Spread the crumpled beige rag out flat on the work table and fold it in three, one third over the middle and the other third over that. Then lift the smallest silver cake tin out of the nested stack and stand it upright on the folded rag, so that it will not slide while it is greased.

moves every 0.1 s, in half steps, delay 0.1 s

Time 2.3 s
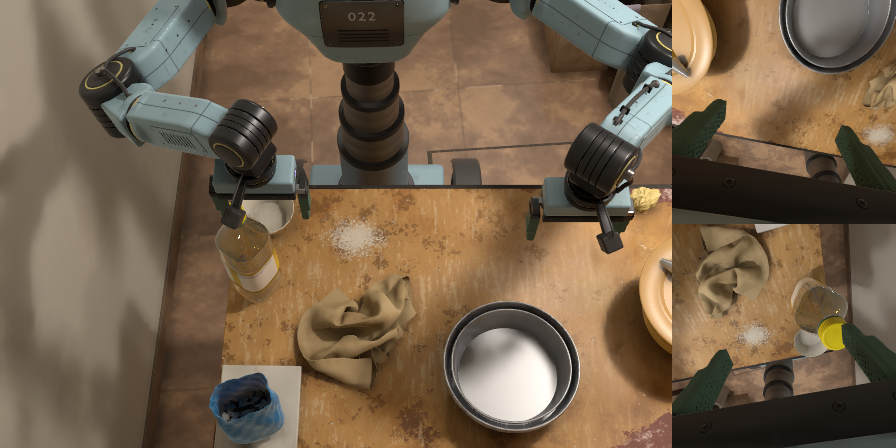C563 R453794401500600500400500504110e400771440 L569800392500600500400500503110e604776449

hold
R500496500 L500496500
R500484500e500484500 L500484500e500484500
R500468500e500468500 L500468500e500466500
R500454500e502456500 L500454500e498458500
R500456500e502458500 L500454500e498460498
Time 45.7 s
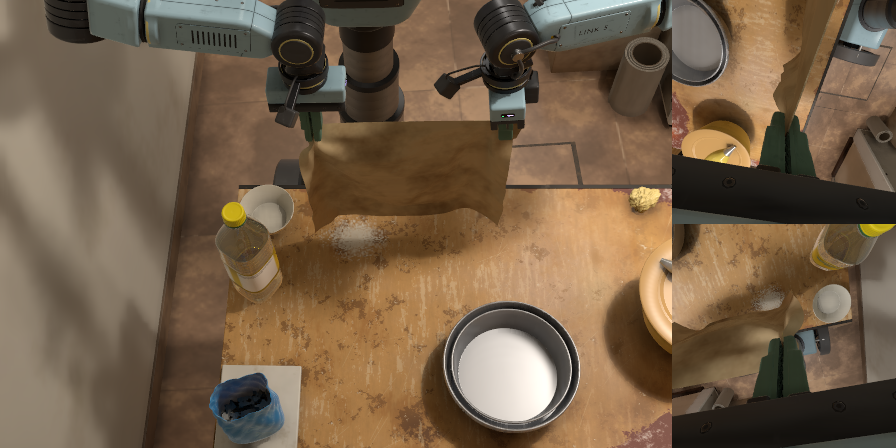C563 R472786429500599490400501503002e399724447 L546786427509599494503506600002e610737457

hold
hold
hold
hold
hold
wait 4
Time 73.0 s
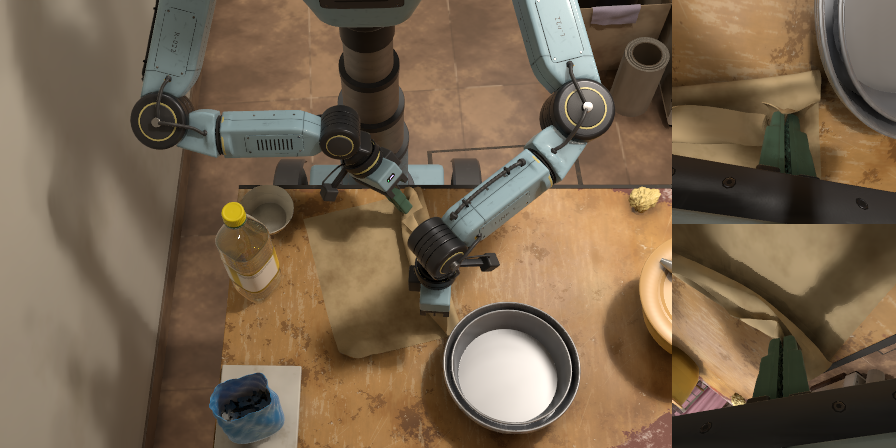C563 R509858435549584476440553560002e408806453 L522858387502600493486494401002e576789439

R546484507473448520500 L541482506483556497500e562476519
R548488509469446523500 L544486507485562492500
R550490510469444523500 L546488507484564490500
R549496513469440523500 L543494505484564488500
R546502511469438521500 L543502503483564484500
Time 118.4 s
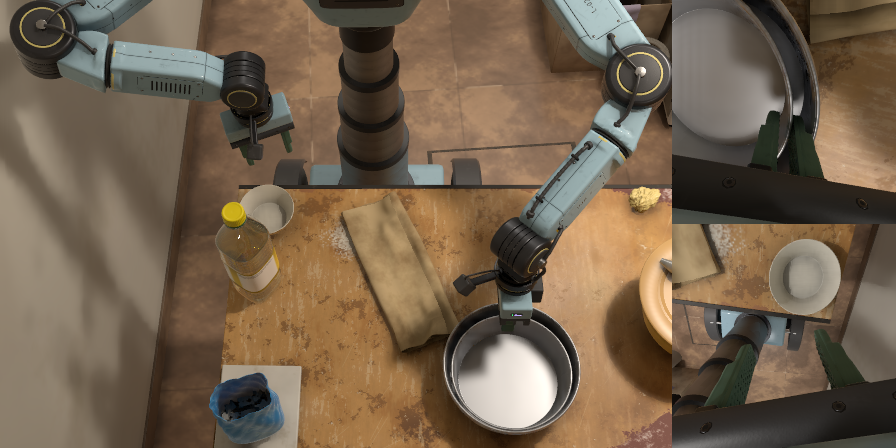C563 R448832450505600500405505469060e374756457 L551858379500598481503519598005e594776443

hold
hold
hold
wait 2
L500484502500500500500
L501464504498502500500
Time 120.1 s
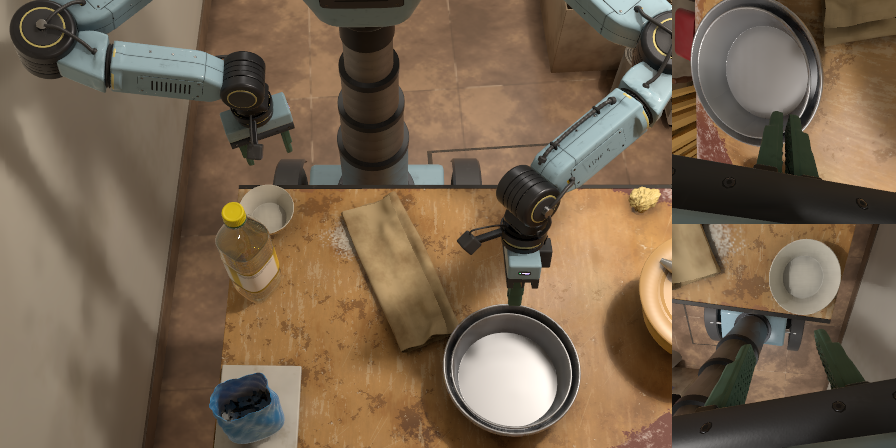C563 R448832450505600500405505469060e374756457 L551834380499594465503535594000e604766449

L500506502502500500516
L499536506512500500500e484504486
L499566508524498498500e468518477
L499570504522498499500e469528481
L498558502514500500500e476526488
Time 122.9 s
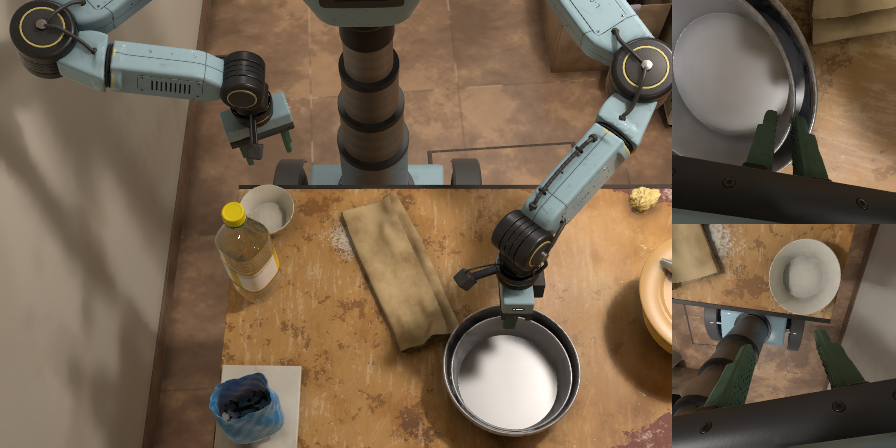C563 R448832450505600500405505469060e374756457 L551852378500598481503519598017e595774443

L499494496
L501494504
L502496512
L502498510
hold
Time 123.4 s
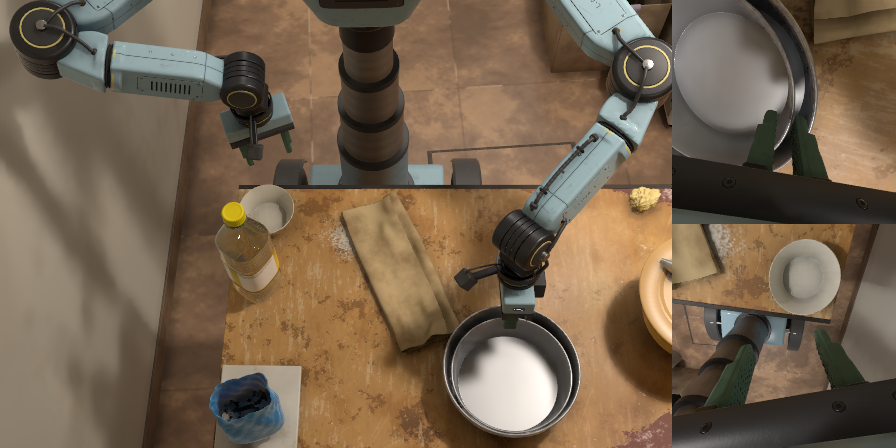C563 R448832450505600500405505469060e374756457 L551851379500598480503520598016e596773444

hold
hold
L500504498
L499510496
L499512496
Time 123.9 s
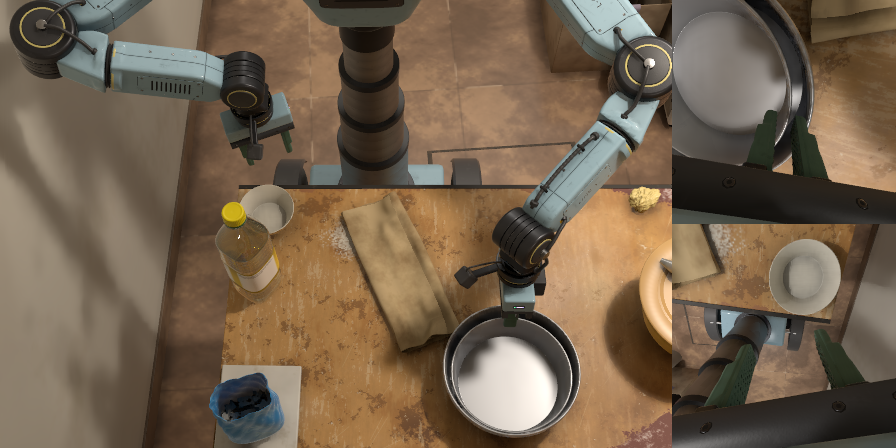C563 R448832450505600500405505469060e374756457 L551852379500598480503520598016e595774443

L500510498
L500510498
L500512498
L500512498
L500512498
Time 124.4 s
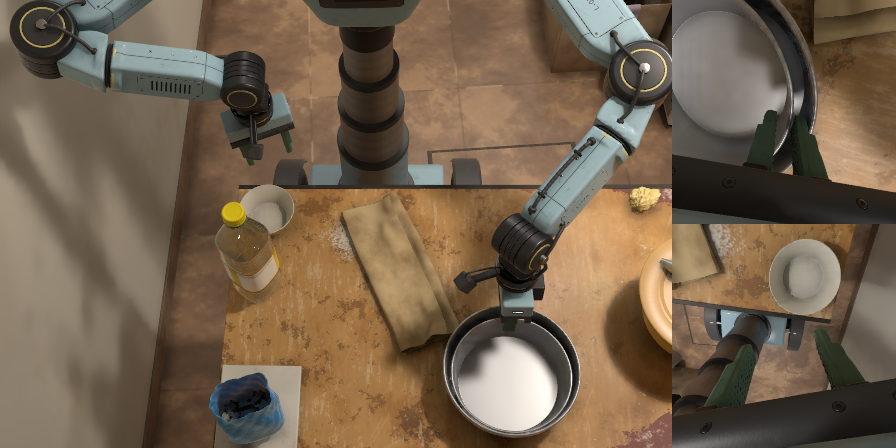C563 R448832450505600500405505469060e374756457 L551855378500598480503520598016e594775443

L500510498
L500510498
L500512498
L500510498
L500500500
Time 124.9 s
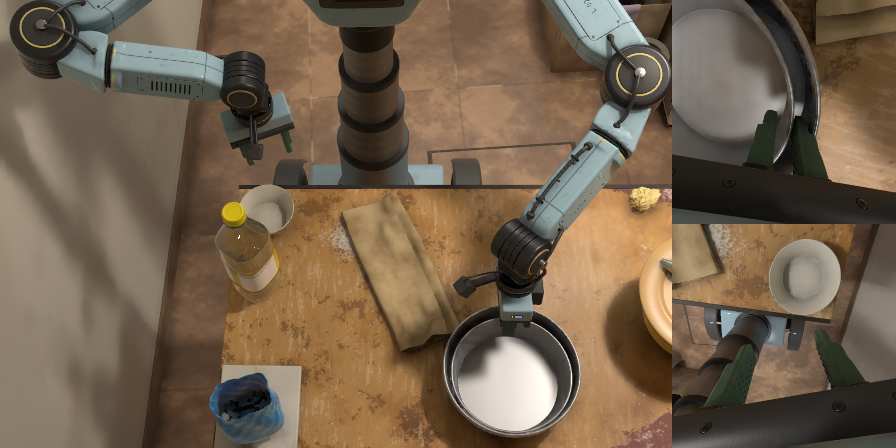C563 R448832450505600500405505469060e374756457 L551858377500598480503520598016e593777443

hold
hold
hold
hold
hold
L500500500500500500484
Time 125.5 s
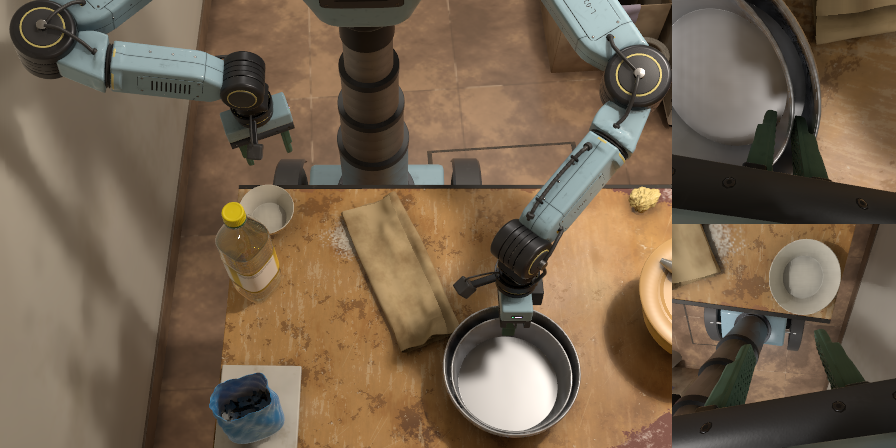C563 R448832450505600500405505469060e374756457 L551858377500598480503520598016e593777443

hold
hold
hold
hold
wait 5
L500482502
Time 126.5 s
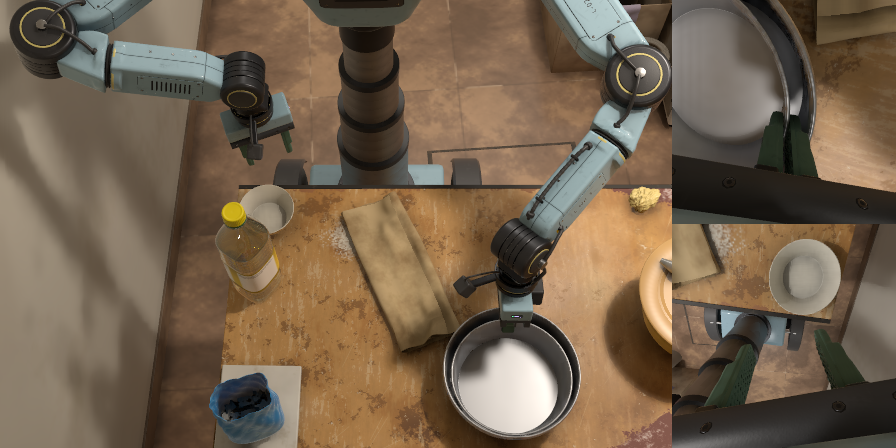C563 R448832450505600500405505469060e374756457 L551858377500598480503520598004e593777443

L501464504500500500500
L500452502496500501500
L500448502492500501500
L500444500488500502500
L502440500484500500500
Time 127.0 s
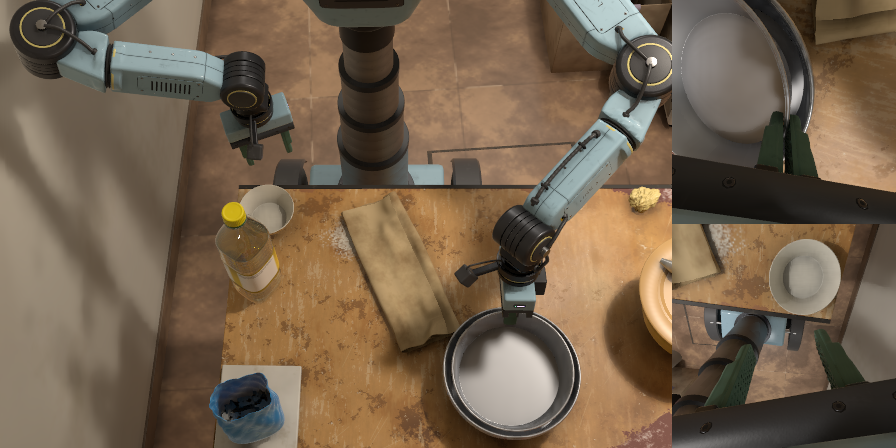C563 R448832450505600500405505469060e374756457 L551848378499597477503523597004e597772444

L500440502484500500500
L500442502484500500500
L500464500
hold
hold
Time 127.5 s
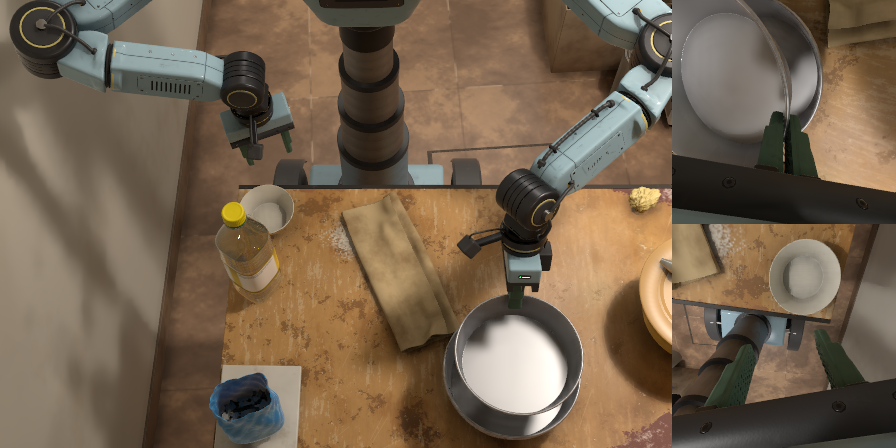C563 R448832450505600500405505469060e374756457 L551834378499594465502535594004e603767448

L500500500498500500500
hold
hold
L473500533e500496500
L446500567e500498500
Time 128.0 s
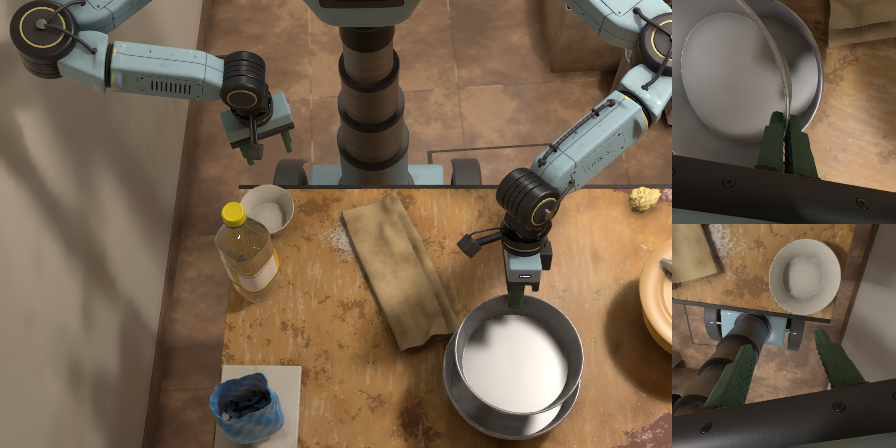C563 R448832450505600500405505469060e374756457 L550834379499594465502535594004e604767448

L435498579e495502497
L435498579e489506492
L437502577500502500500e482506487
L439508576
L439512576
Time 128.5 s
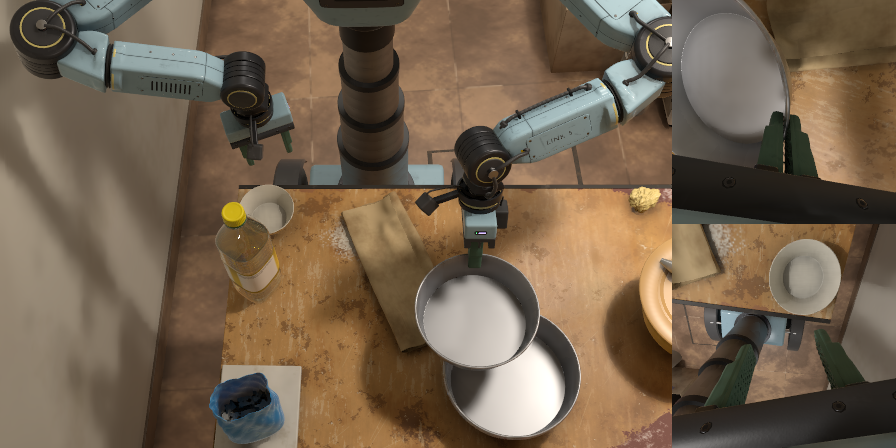C563 R448832450505600500405505469060e374756457 L533834400499593464503536593004e600768446

L439516576498500500500
L439524574
L440530572
L440536572
L444538568e440538481
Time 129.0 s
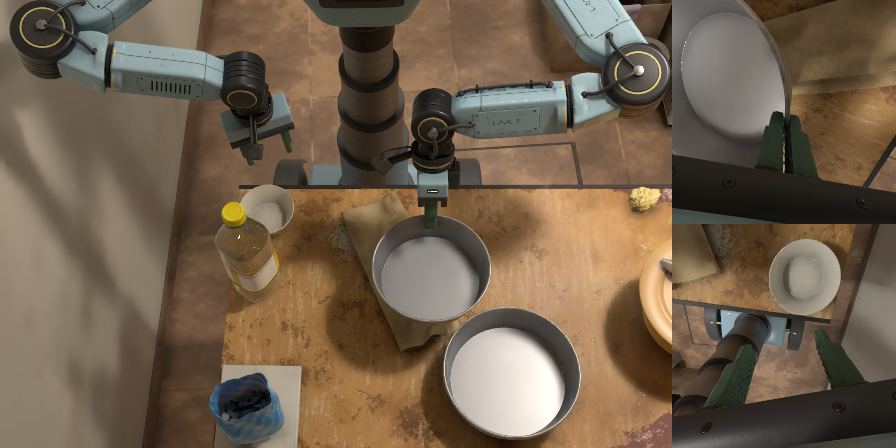C563 R448832450505600500405505469060e374756457 L516841421499593464503536593004e587778440

L454542556500500502500
L468544539
L483546521
L495542507
L500534500
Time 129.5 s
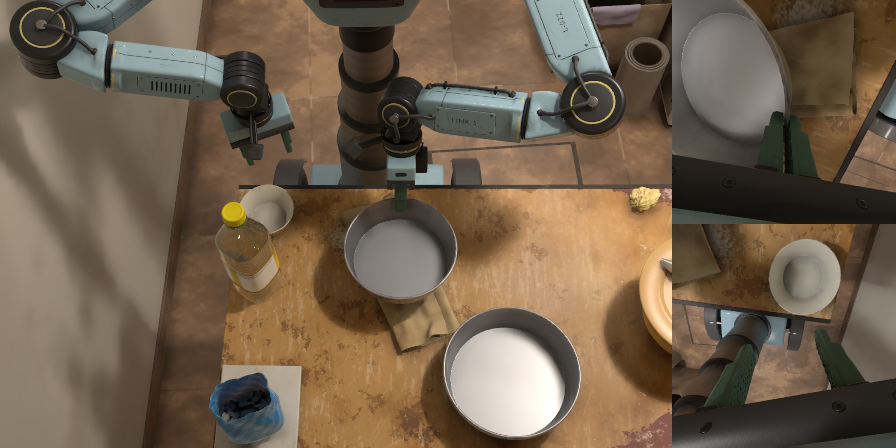C563 R448832450505600500405505469060e374756457 L506852432499593464503536593004e579786439

L500524498502500500500
L500518498
L500516500
L500510502
hold
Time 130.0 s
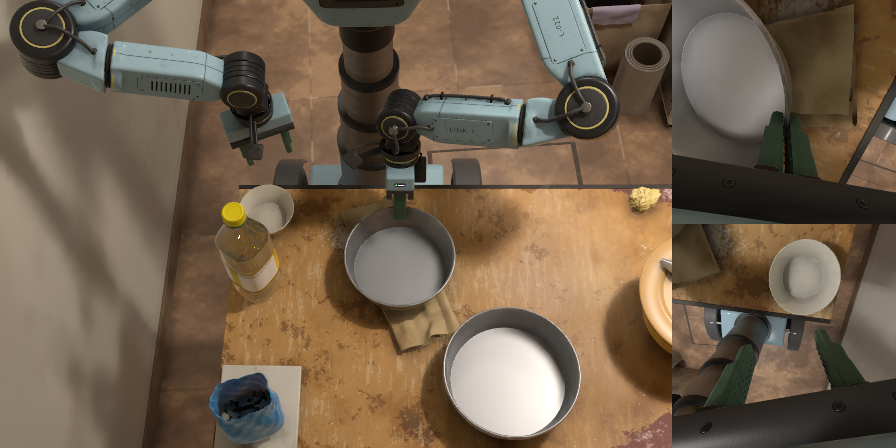C563 R448832450505600500405505469060e374756457 L507859432499594465503535594004e578790440

L500500500
hold
hold
L500500500500500500521
hold
hold
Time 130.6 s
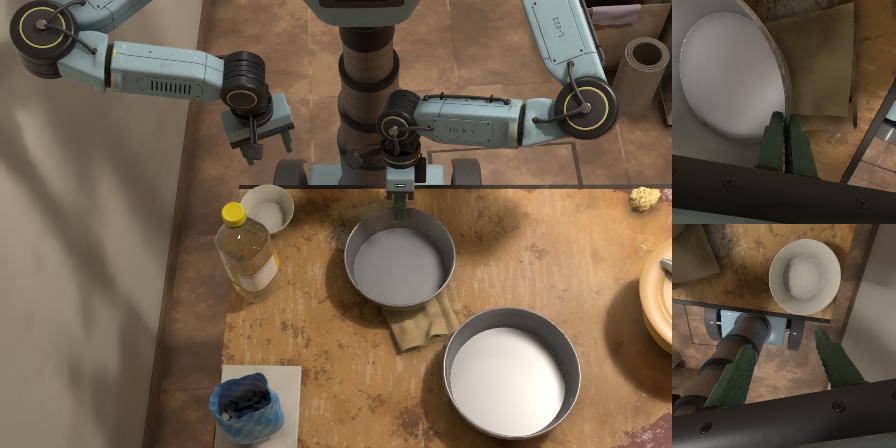C563 R448832450505600500405505469060e374756457 L507859432499594465503535594018e578790440

hold
hold
hold
L500498500
L500492502502500500500
L501482506504500499500
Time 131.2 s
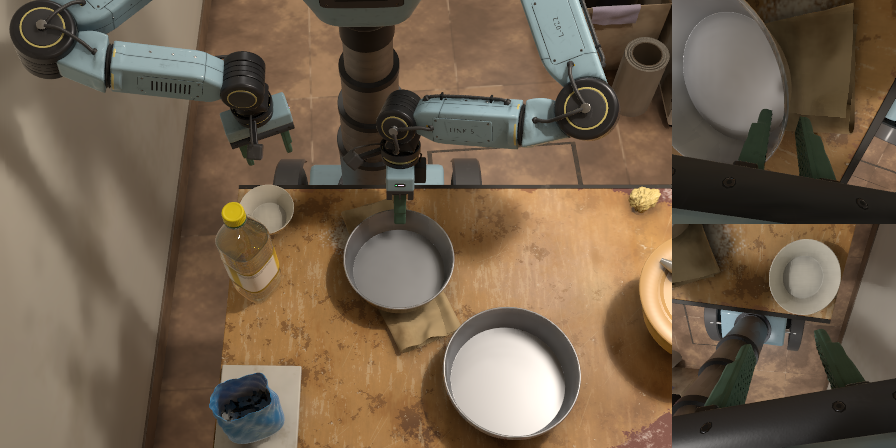C563 R448832450505600500405505469060e374756457 L506859432499594465503535594025e578790440

L502466510506500501500
L506454513510500500500
L519442515514500500500e521460493
L531436515518500499500
L551434514520500499500
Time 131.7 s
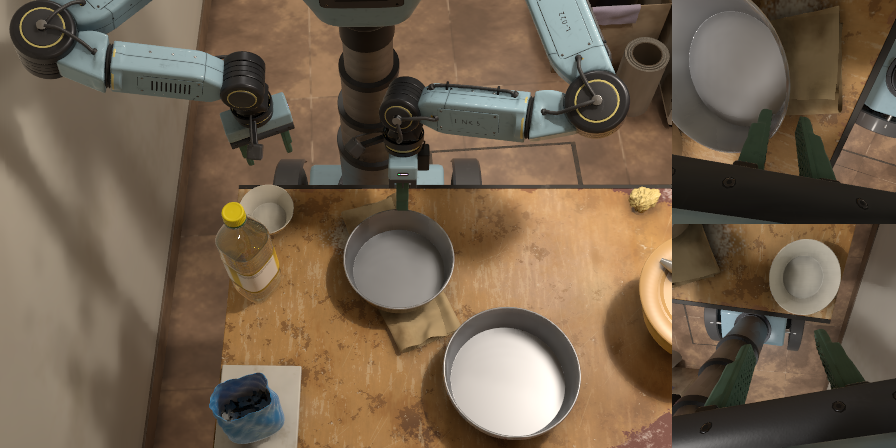C563 R448832450505600500405505469060e374757457 L509847435499597474503526597025e584781439

L567434514522498499500
L582446509518494499500
L592458504514492500500
L597466501512490500500
L601472500510490498500
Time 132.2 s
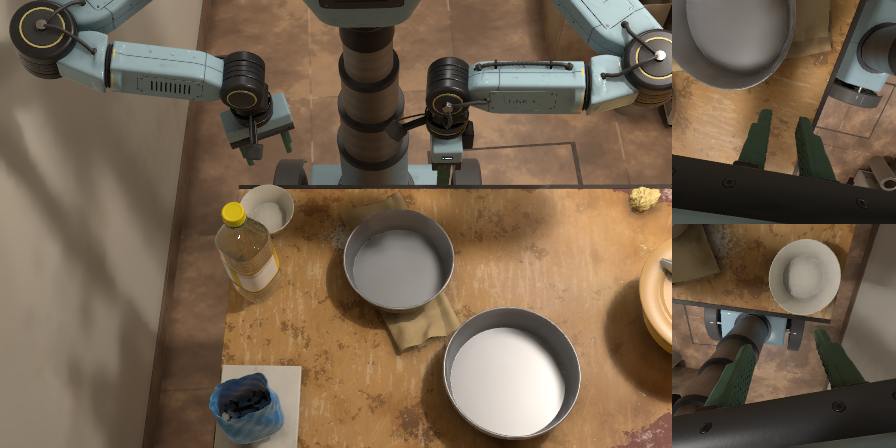C563 R448832450505600500405505469060e374756457 L530831438499600490498510600025e607769451

L602474502508490499500
L600472503508488499500
L601472500510488498500
L595472499510490498500
L557484501506494499500
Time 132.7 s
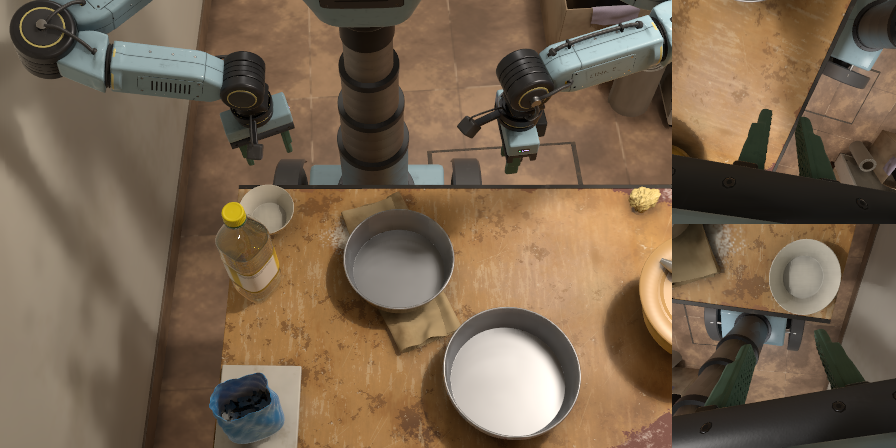C563 R448832450505600500405505469060e374756457 L558823439500600499487501599025e625762475

L518496501
hold
L498500498
hold
L500500500
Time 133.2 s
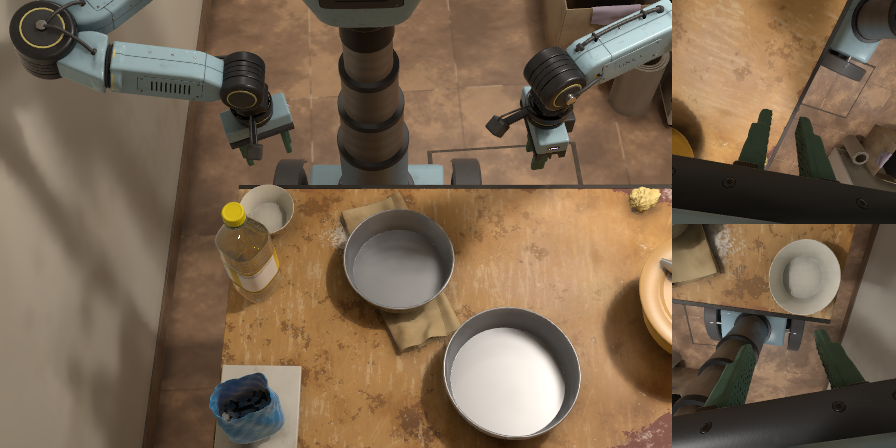C563 R448832450505600500405505469060e374756457 L562822439500600500486500599025e626762477

hold
hold
hold
hold
hold
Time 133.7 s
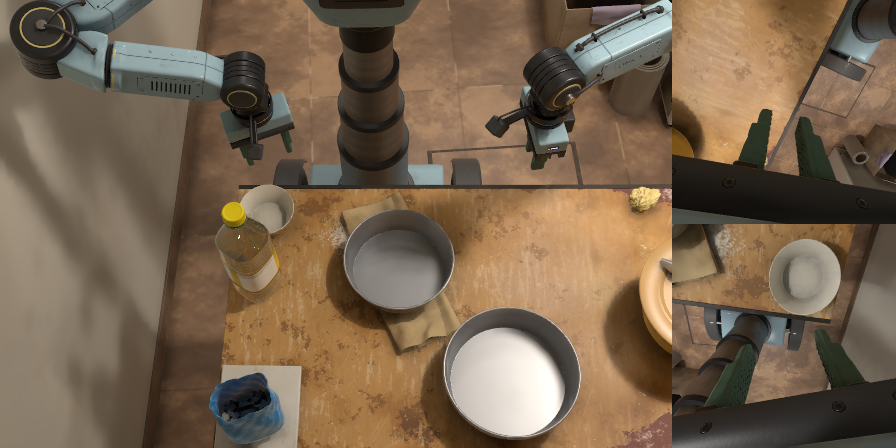C563 R448832450505600500405505469060e374756457 L562822439500600500486500599025e626762477

hold
hold
hold
hold
hold
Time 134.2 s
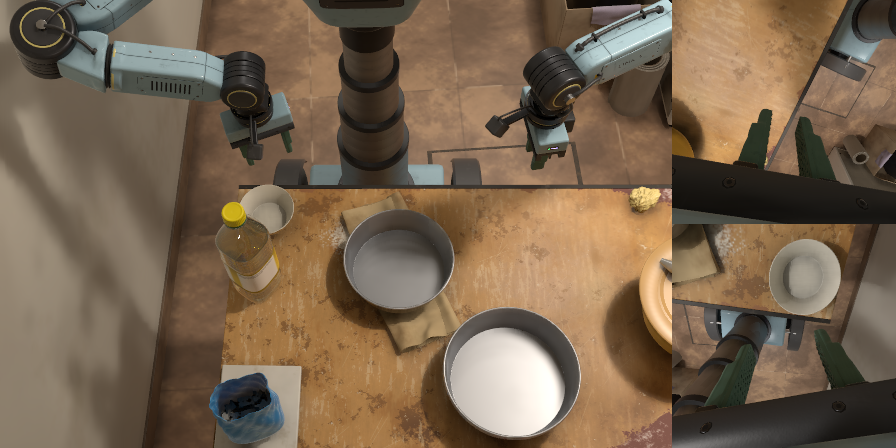C563 R448832450505600500405505469060e374756457 L562822439500600500486500599025e626762477

done
